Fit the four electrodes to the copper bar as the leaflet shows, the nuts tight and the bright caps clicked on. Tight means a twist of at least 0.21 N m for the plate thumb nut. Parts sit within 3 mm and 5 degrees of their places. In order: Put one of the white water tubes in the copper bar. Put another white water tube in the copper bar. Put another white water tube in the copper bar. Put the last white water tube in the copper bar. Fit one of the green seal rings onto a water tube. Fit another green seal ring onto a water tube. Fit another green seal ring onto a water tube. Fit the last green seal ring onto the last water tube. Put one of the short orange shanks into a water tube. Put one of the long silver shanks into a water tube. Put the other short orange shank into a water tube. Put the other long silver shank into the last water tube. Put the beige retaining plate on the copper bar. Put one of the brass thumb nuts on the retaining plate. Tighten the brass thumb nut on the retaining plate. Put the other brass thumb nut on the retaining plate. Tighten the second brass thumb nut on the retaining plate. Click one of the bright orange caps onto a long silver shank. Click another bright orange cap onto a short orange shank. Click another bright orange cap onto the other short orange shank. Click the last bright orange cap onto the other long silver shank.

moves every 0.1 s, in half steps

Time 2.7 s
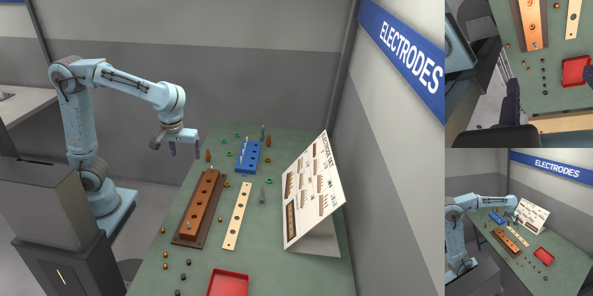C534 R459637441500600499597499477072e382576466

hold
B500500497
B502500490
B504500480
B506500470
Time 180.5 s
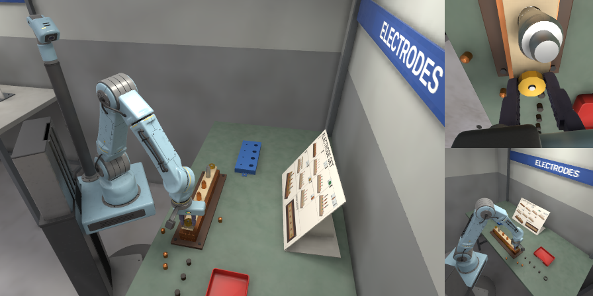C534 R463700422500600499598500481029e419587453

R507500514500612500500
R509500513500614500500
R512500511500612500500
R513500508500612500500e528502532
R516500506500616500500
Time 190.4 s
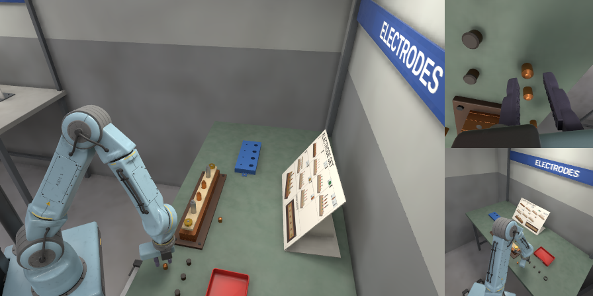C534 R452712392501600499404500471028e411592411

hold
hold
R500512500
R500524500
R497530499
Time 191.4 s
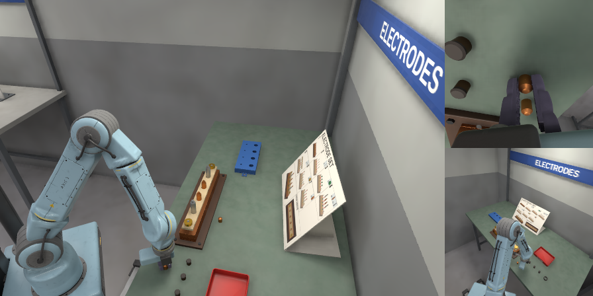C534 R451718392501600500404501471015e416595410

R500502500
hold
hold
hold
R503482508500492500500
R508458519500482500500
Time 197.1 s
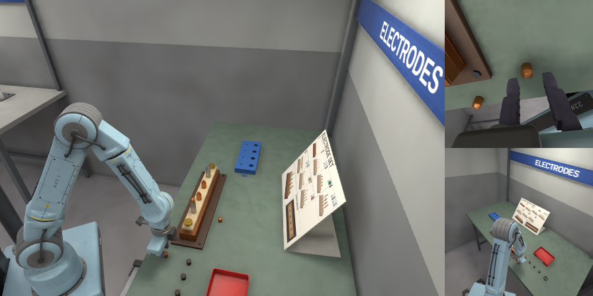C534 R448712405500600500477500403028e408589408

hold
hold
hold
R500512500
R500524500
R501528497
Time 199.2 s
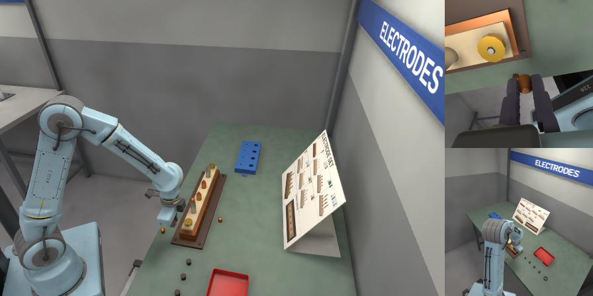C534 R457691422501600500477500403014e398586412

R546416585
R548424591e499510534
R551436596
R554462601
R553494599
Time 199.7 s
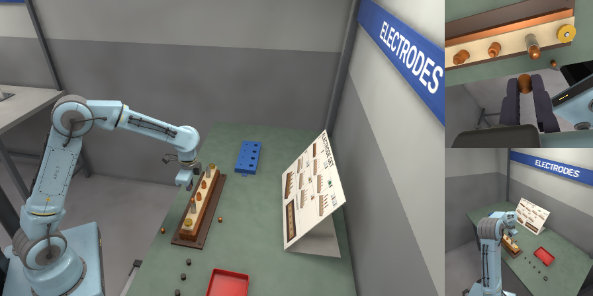C534 R471675447501600499477500403014e399589421

R541542576
R525574546
R512568521
R504546507
R500524500
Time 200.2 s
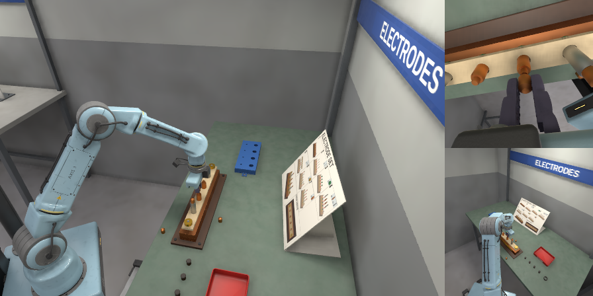C534 R475689456501600500477500403014e408598431

hold
hold
hold
R500502500
R500506500502498499500
R500512500
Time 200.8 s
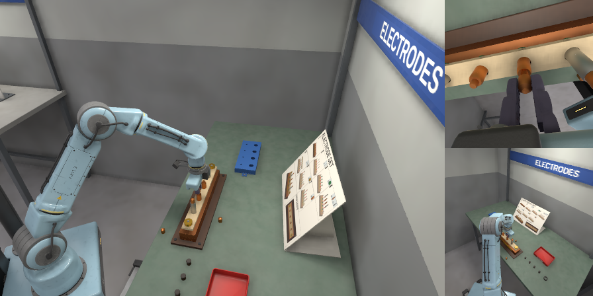C534 R475690456501600501477501403014e408599431

R500516500
R500516500
R500512500
R500508500
hold
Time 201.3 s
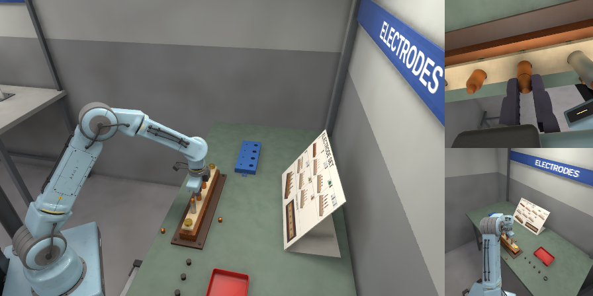C534 R475693456501600501477501403014e409600432

R500504500
R500498500
R500496500
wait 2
R501498502500500500513
hold
R502500503
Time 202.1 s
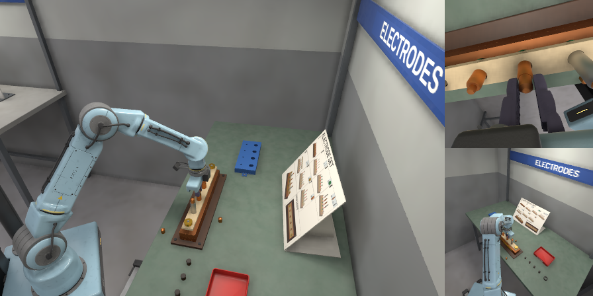C534 R476693456501600500477500403022e409600432

hold
hold
hold
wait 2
R499480503
R496458501
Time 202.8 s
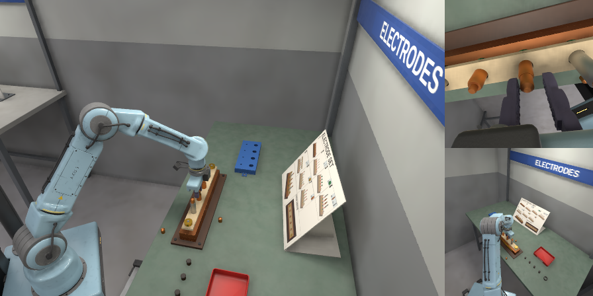C534 R476692457501600500477500403027e409599432

R476442485
R452438464
R429464446
R418502437
R415532436
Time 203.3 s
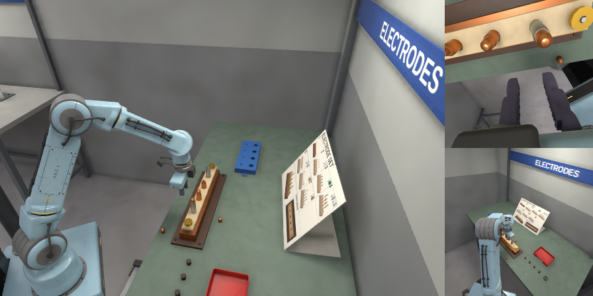C534 R461681446501600501477501403027e395588421

R420550440
R430570448498500501500
R440584456
R459590470
R475586480
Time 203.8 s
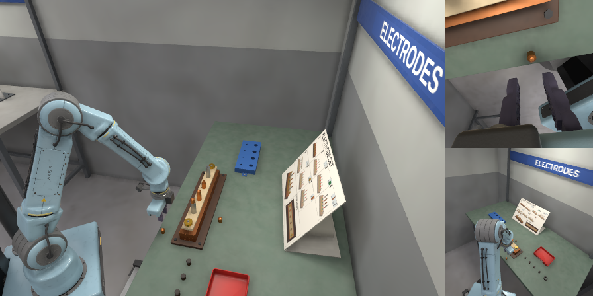C534 R444698434501600500477501403027e394586418

R486568490
R495540496
R499520498
hold
hold
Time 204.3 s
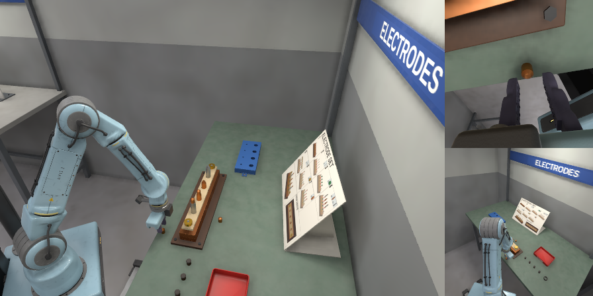C534 R442712432501600500477500403027e401590422

hold
hold
R500512500
R500524500
R499528498
R498524497500500500472
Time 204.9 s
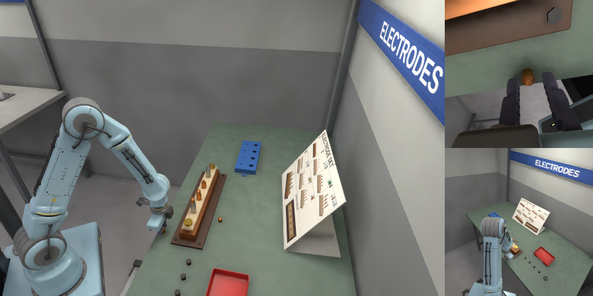C534 R442716432501600500477500403027e404592423

R499516496
R501506497
hold
R499502498
hold
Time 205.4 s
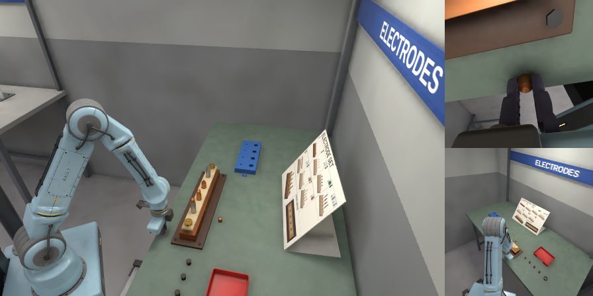C534 R442718431501600500477500403015e406593423

hold
R502482503
R508460509
R526436528
R545422550
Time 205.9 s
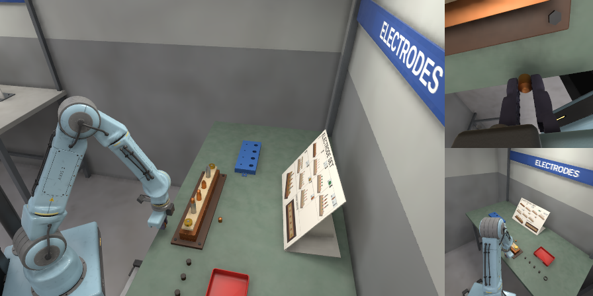C534 R444710434501600500477500403014e400590422

R556424564
R563432571
R569438576
R572446580e518526538
R573454581
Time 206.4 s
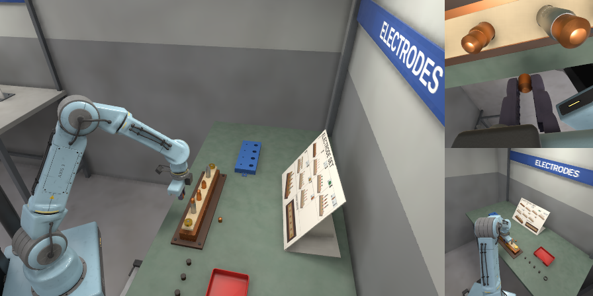C534 R462691453501600500477500403014e399593428

R577462584502500499500
R574480580
R566500571
R541516545
R520524523
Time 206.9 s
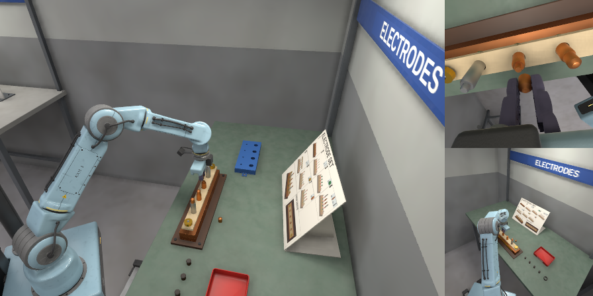C534 R478686471501600500477500403014e410605439

R506518508
hold
hold
hold
R499502498502500499500
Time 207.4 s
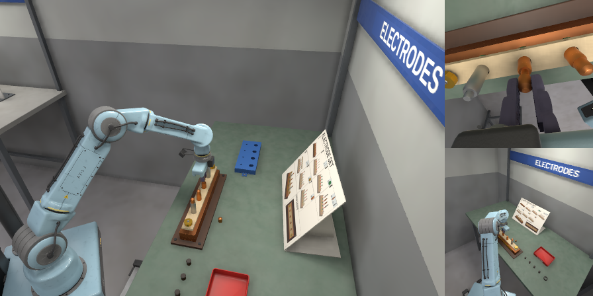C534 R480689473501600500477501403014e411606440

R499506498
R499510498502498499500
R500514500
R502514499
R500512500
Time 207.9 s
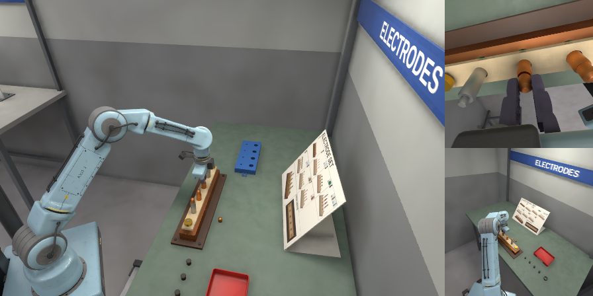C534 R480692473502600502478502402014e412607440

R500508500
R500508500
R500504500
R500498500
hold
R500498500
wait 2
R500494500
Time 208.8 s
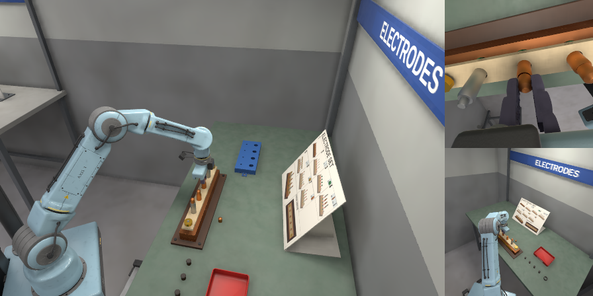C534 R480692473502600502478502402014e411607440

R500490500
hold
hold
R500500500
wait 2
R500504500498502504500
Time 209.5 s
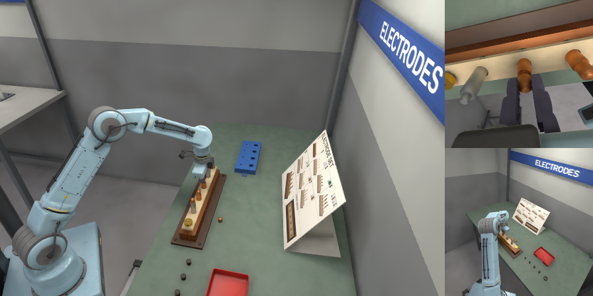C534 R480691473502600502478502402014e411606440

R500506500496502505500
R502506499
R500504500
R500506500
R500510500
